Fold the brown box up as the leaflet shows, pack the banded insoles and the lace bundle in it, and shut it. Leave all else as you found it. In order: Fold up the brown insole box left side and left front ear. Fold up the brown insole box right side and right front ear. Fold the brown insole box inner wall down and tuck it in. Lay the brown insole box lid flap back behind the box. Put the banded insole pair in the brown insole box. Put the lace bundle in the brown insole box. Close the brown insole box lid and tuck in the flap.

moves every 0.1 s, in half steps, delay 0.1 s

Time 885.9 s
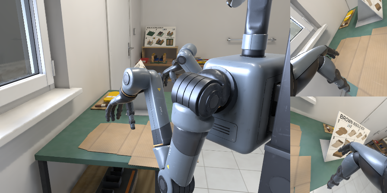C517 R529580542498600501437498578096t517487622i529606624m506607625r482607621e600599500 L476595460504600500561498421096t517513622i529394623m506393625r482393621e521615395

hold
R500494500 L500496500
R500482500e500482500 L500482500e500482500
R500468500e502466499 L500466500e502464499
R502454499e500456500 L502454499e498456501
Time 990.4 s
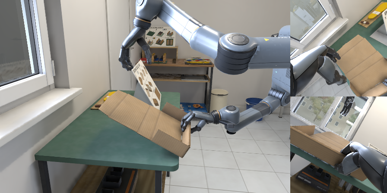C517 R546616486426567490433427511002t517537622i524557625m506556625r487556620e672588535 L488539470534594498590467473060t516492623i527415625m506415624r484415621e558517410

R519502499503498532500 L441500518
R519498499504498529500 L464500509
R515498497502500523500 L486500501500498503500
R509498496501500514500
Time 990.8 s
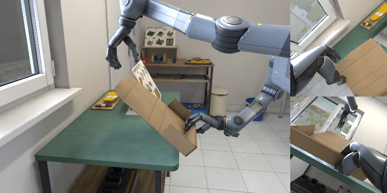C517 R549616486414550492449414509002t517537622i524557625m506556625r487557620e668586543 L480538473536593498590465473060t516492623i527415625m506415624r484415621e561508424

hold
hold
hold
hold
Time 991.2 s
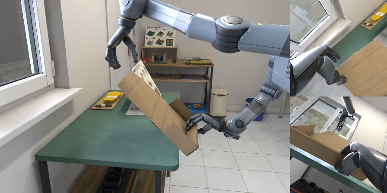C517 R550616486413548491451413509002t517537622i524557625m506556625r487556620e667586544 L479539473535594498590466474060t516492623i527415625m506415624r484415621e561508423

hold
Rt503525489i498479490m500489494
R504498499
R506496498
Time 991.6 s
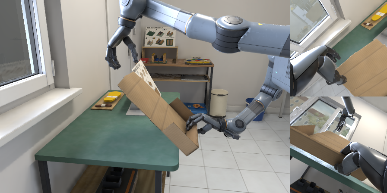C517 R550616486413548491451413509002t517537622i524556625m506556625r487556620e668586544 L479539473535594498590466474060t516492623i527415625m506415624r484415621e561509423

hold
hold
hold
L497516502t501494500i500505500m500505500r500505500
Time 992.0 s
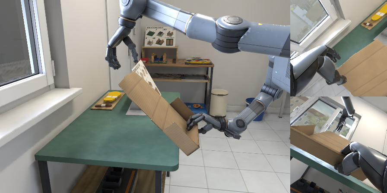C517 R550615485413548492451413509002t517537622i524556625m506556625r487556620e668586544 L479539473535594498590466474060t516492623i527415625m506415624r484415621e561509423

L492534503t501489500i499511500m500511500r501511500
L488550504t501494500i500503500m500501500r501506500
L486560505t501484498i499508499m500504499r500505500
L490560503t500498500i500503500m500503500r500502500
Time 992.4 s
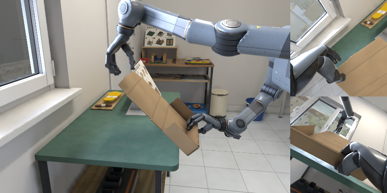C517 R550615485413548491451413509002t517537622i524556625m506556625r487556620e668586544 L477549474535594498590466474045t517482623i526422625m506420624r485423621e561512426

L495550504t499496500i499507500m500508500r500505500
L501540502t499499501m500509501r500505500e495524484
Re502500499 L504530499i500504500m500505500r500505500e494520477
L503518498t500497500i500505500m500505500r500505500
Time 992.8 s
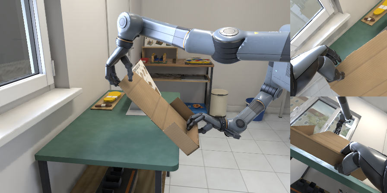C517 R550615485413548491451413509002t517537622i524556625m506556625r487556620e668585543 L477558474535594498590466474032t517478624i526429625m506430625r485428621e560517423

L503510498t500496500m500506500r500505500
L503502500t500496500i500504500m500505500r500505500
Rt502524490 L504506499t500496500i500505500m500505500r500505500
Lt500496500m500505500r500505500
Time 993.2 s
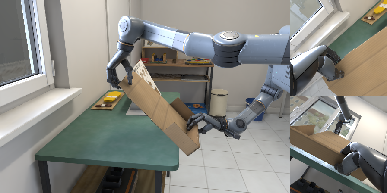C517 R550615485413548491451413509002t517537622i524556625m506556625r487556620e668586543 L477560474535594498590466474022t517473624i525434625m506435625r486434621e560520421

Lt500496500i500505500m500505500r500505500
Lt500496500i500505500m500505500r500505500
Lt500496500i500505500m500506500r500505500
Lt500495500i500505500m500505500r500505500
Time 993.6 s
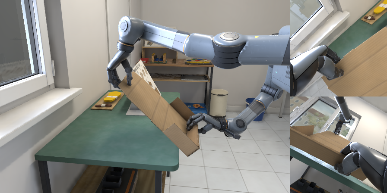C517 R550615485413548491451413509003t517537622i524556625m506556625r487557620e668586543 L477560474535594498590466474012t517469624i525440625m506442625r486440621e560520420

Lt500495500i500505500m500506500r500505500
Lt500495500i500505500m500505500r500505500
Lt500495500i499505500r500505500
Lt501493498i500504499m500502499r501506500
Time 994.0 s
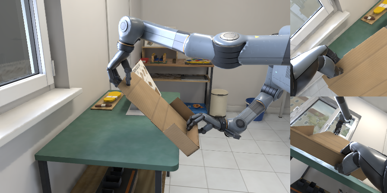C517 R550615485413548491451413509003t517537622i524556625m506556625r487557620e668586543 L477560474535594498590466474003t517465624i524445625m506447625r487446621e560520421

Lt502480492i499510495m500505496r500505499
Lt504469485i499516492m500509495r500506498
R500498500500500497500 L502498499t505467483i499516491m500509494r501507497
R497496500499500488500 L504492495t505468484i499517492m500510495
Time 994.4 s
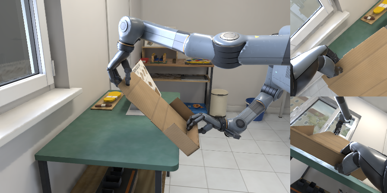C517 R550615485413549492450414509003t517537622i524556625m506556625r487557620e668586543 L478560474535594498590466474000t517462623i524447624m506448624r487448622e560520420

R494496499496500478500 L507486493500500503500
R493496500495500469500 L512482489501500504500
R491494501495500466500 L510484490502500506500m500510495
R491494501497500468500 L507490493502500506500
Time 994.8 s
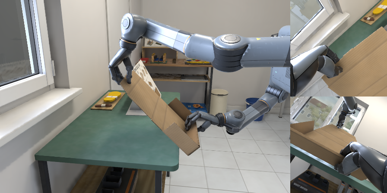C517 R549615486424564490435424511003t516536623i524555624m506555624r487556620e673587539 L479557472533594498591468473000t517462623i524447624m506448624r487449622e559521416

R491494504496502471500e524512424 L502496496501498504500
R489494505496502471500t504527489e493508473 L499504498499498506500
R488498504497500468500 L497508502500500507500
R487502502494500465500t504529488i499484492 L496512505500502507500
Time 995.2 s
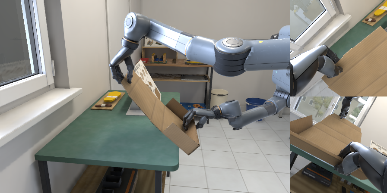C517 R546614486443581487418444514003t516534623i524553623m506554624r487556620e674590528 L479557472528596499592473473000t517461623i524447624m506448624r487449621e558524410

R486502501495500462500 L498516504502500506500
R483502500497500462500 L498516501502500506500
R480502500496500464500t505530487 L500518500500500507500
R477502502495500462500 L503520500501500509500
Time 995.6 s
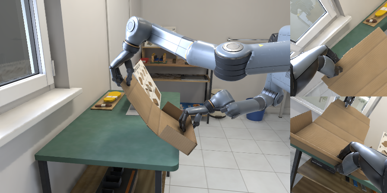C517 R544616486464592484407466515003t515533624i524552623m506554624r487556620e664590534 L478560472524597499593477473000t517461623i524447624m506449624r487450621e559526409

R474504502495500462500 L506522501501500509500
R472504503495500462500 L508526501501500509500
R472506503495502462500 L508528501501500509500
R471506504495502462500t506531486i499486493 L510528500501500509500
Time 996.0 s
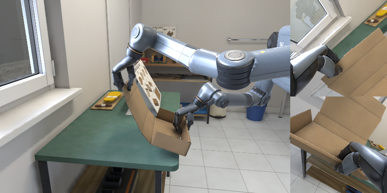C517 R539618487494597479401497516003t515533624i524552623m506554624r487556620e644590535 L479566472516599500595484473000t517461623i524447624m506449624r487451621e560533403

R470508507496500461500 L512528499503500510500
R471512508496500461500 L513530498503500510500
R473514507496502464500 L516530498501500509500
R484512505496502478500 L528518494503498510500e511520460
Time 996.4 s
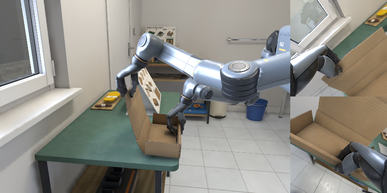C517 R534619487517596476403521515003t516533623i524552623m506554623r487555619e632588533 L481572472509600501596491472000t517461623i524447624m506449624r487450621e561538399

R495510504499502491500 L547504493502498513500r500506497
R501508502499502496500 L559500492501500514500
L559506489501500514500
L557510491502500513500
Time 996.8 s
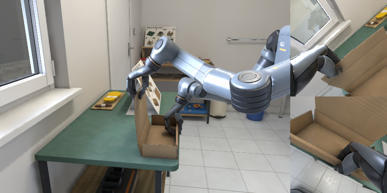C517 R533619488523594475405527515004t516533623i524552623m506554623r487555619e627587532 L492572470496600504596505472000t517461623i524448624m506449624r487450621e566544386

L556510489501500512500
L556510489501498512500
L549510492502498513500
R501510502500502503500t506531487i499487494m500491497 L497508500502500516500
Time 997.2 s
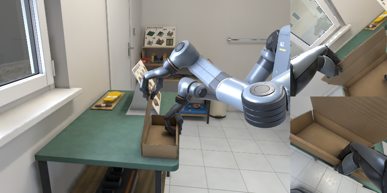C517 R533619488522594475405527515003t516533623i524552623m506554623r487555619e627587532 L503572469486599506595515473000t517462623i524448624m506449624r487451621e569548379

R502510503501502512500 L437506511501500522500e494498512
R502510503501500514500 L407514515503498525500e489498525
R501510502503500515500 L406522516504498526500e493510527
R503510500503502515500 L419532514505500531500e502522526
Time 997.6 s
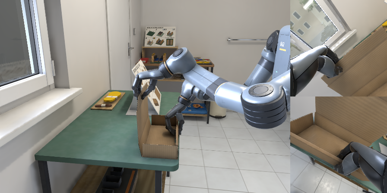C517 R533619488512597477402515515003t516533623i524552623m506553624r487555619e632588533 L487572471466594508590535474000t516461622i524447624m506448624r487449621e569550382

R503510500502502516500 L434540511506500535500e510532520
L453544507504500536500t505471485r501508496e516538515
R500510500500500503500 L469544505505498538500e519542513
L482542503507498537500
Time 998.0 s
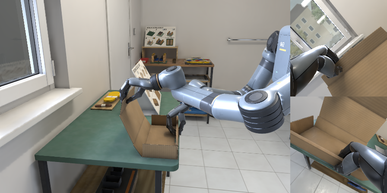C517 R534619488504597478402508516002t517534623i524552623m506553624r487555619e635589534 L476576473445583511579555475000t517460622i524446624m506448625r487448622e571555384

L492542499506500535500
L499544498505500534500t505472486r501509495
L503544498505500531500
L506544498503500525500
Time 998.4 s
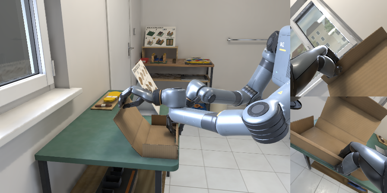C517 R534619488504597478401508515002t517534623i524552623m506553624r487555619e635589534 L474582473423563515559578478000t517460622i524446624m506448625r487449621e576564386

L506544498502500520500
L504540499502500513500t505472487r500507497
L504536499502500506500
L504534499501500502500
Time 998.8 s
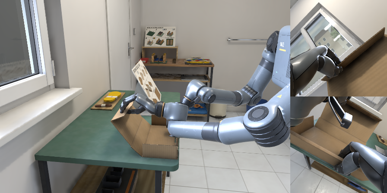C517 R534619488504597478401508515002t517534623i524552623m506553624r487555619e635589534 L474586473416552516549585480000t517461623i524446624m506447625r487450621e578566388

L504534499
Rt506531486m500493496 L508532501499500498500
L510532500499500496500t503476489i499515493m500510495r500504498
L508522501499500491500t501491497i499507498m500505498r500502499
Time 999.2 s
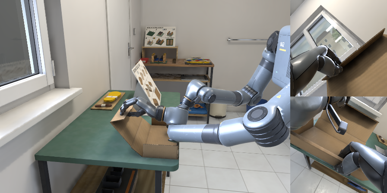C517 R534619488504597478401508515002t517534623i524552623m506553624r487555619e635589534 L475589473415550516547586480000t517460623i524444625m506444626r487448622e578567389

L501510502499500488500t500501500i500501499m500501499r500501499
L497496502498500484500t500502500i500501499m500501499r500501499
L491484501496500481500t500503500i500501499m500500499r500500499
L491474501497500475500t500503500i500500499m500499500r500499499
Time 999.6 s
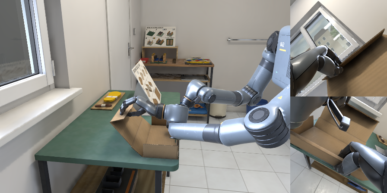C517 R534619488504597478401508515002t517534623i524552623m506554624r487555619e635589534 L474587473420558515554581479003t517462623i524442625m506443625r487446622e578567388

L491470501496498471500t500505500i500497499m500495499r500495500e490484493
L488470501494500467500t500510500i501490499m500490499r499489500
L484470499494500465500t500512500i501485499m500487499r498483499
L487470489493500463500i501486500m500491500r499487499
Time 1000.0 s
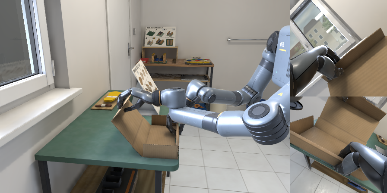C517 R534619488504597478401508515002t517534623i524552623m506554624r487555619e635589534 L473582473433573513569568477016t517469623i525436624m506436624r486439621e576564386

L495470484494500465500i500495500r499493500
R498510501 L498480487496500478500t500502501i500501501r500499500
L499494496499500491500i500504501
Lr500501500
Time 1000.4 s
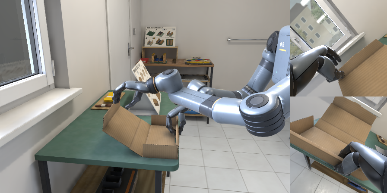C517 R534619488504597478401508515002t517534623i524552623m506554624r487555619e635589534 L473578470449585511582552474031t517476623i526428625m506430625r485429621e572557385

hold
hold
hold
L497504500
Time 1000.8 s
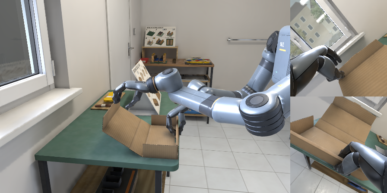C517 R534619488504597478401508515002t517534623i524552623m506554624r487555619e635589534 L473578470450586511582551474030t517476624i526430625m506430625r485430621e572557385

L496504501
L496504501
hold
hold
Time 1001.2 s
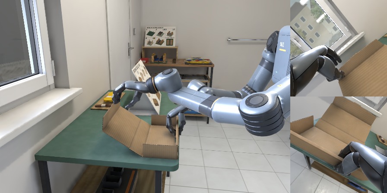C517 R534619488504597478401508515002t517534623i524552623m506554624r487555619e635589534 L473578470450586511582551475030t517476624i526430625m506430625r485430621e572557385

L508488474497500485500t500504500i500496500m500496500r500496500
L517476448493502470500t500510500i501491500m500490500r499490500
L519470434495502466500t500515500i501486500m500485500r499487500e496448446
L517472428494502467500t500518500i502483500m500483500r499485500
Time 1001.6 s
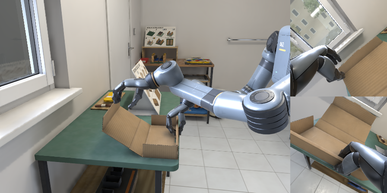C517 R534619488504597478401508515002t517534623i524553623m506554624r487555619e635589534 L477575461465593508589536472046t517484624i526422625m506421625r485421621e571550377

L509474417493504470500t500515500i501485500m500486500r499486500
Ri499487494m500493497r500498499 L504478410494504472500r499490500
L500482421496504478500
L499486444497504485500
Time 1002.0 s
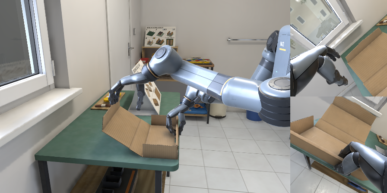C517 R533619488504597478401508515003t517534623i524553623m506554624r487555619e635589534 L480570443484599506593517468075t517499624i528407625m506407625r483408621e573541366

L498494470499502491500
hold
hold
hold
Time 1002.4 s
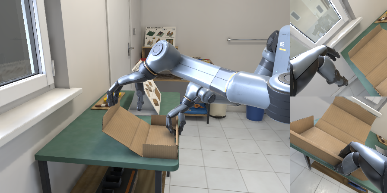C517 R533619488504597478401508515003t517534623i524553623m506554624r487555619e635589534 L480569439488599505594513467076t517499624i528407625m506407625r483407621e574539364

R498502501
R498494501t504524491i499490496m500495498r500499500
Rt501508498i500496499m500498499r500499500
R498496501t500499500i500500499m500500499r500500499
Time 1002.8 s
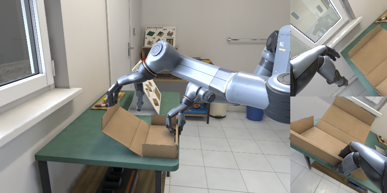C517 R533619488505597478402508515003t517534623i524554624m506555624r487556620e635589534 L480570439488599505594513468076t517499624i528407625m506407625r483407621e574539364

Rt500498500i500501500m500501500r500501500
Rt500498500i500502500m500502500r500502500
Ri500502500m500502500r500503500
Rt500496500i501507500m500507500r499506500
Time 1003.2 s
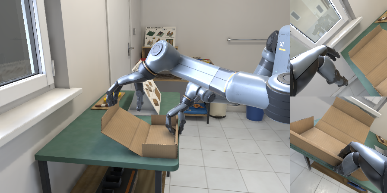C517 R533618488504597478402508516009t517530624i524555624m506556624r487557619e635589534 L480570439488599505594513468076t517499624i528407625m506407625r483407621e574539364

Rt500490499i501513500m500513500r499513501
Rt500489500i501514501m500514501
Rt500494500i501510501r499509501
hold
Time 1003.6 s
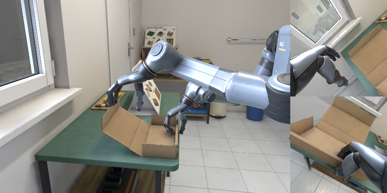C517 R533618488504597478402508516032t516521623i526570624m506570625r485570620e635589534 L480570439488599505594513468076t517499624i528407625m506407625r483407621e574539364

Ri500502500
hold
Ri500501500r500501500
R500498500 L504500495500496500500t500505500i500496500m500495500r500495500
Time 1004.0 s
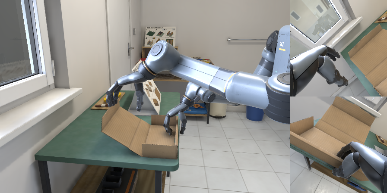C517 R533618488504597478402508516034t516521623i526571624m506572625r485571620e635589534 L480570439488599505594513468076t517499624i528407625m506407625r483407621e574539364

R500488500 L515498467500484497500t500507500i501493500m500493500r499493500
R499474498501500502500 L527494436501472494500e527488458
R499456498505500504500e486496508 L536494420501468494500
R500444503507500507500 L537496419503466493500
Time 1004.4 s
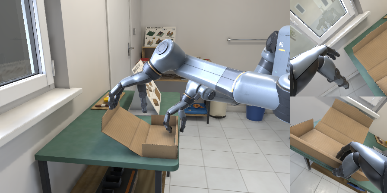C517 R533613488503598479402506516034t516521623i526572625m506572625r485572621e633589534 L485569427490599504598511485090t517506624i528400625m506401625r483400621e579537357

R501440509510498507500 L537496421503466493500
R506442518512498506500t500498500i500503500m500503500r500503500 L537494421501466494500
R516446533511500505500t500492500i501508500m500509500r499508500 L536492420500466493500
R525454548511500502500t500487500i501513500m500513500r499513500 L536494417501466492500
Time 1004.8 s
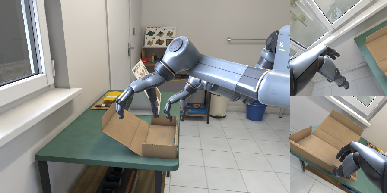C517 R534600492498599487401500516039t516519623i526575625m506575625r485575621e632587537 L493568408493600503599507511090t517506624i528400625m506400625r483400621e588534347

R533464563514502499500t500489500 L533494417503464493500
R538472569516502498500 L531494416503464493500
R533480560513502498500 L532494418501466492500
R524486544509502499500 L536496420500466493500e540460473
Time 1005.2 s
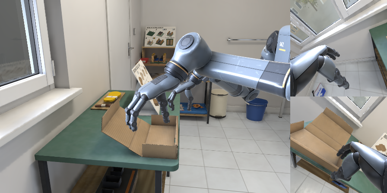C517 R541594505498600496401499517059t516509624i527585625m506585625r484585621e636586543 L500567392496600504594502534090t517506624i528400625m506400625r483400621e595530342

R512492523e507494517 L537496419501466494500
R505498506502500499500e500494510 L536494420503466493500
Re498496501 L529496434501472494500
L520498456499480496500
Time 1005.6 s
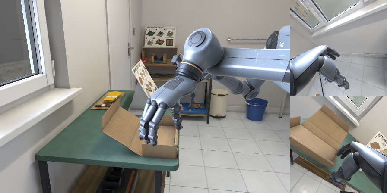C517 R544593509498600499402499517060t516508624i527585625m506585625r484585621e639585547 L508566373500600505581497558090t517506624i528400625m506400625r483400621e606518336

L511498477500490497500
hold
L500500500499500498500
hold
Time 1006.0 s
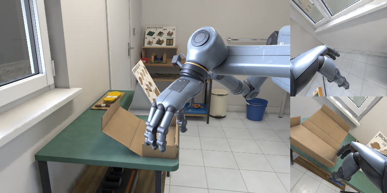C517 R544593509499600499402499517060t516508624i527585625m506585625r484585621e639584547 L510566370501600505578496562090t517506624i528400625m506400625r483400621e607516335

hold
hold
hold
L503498500
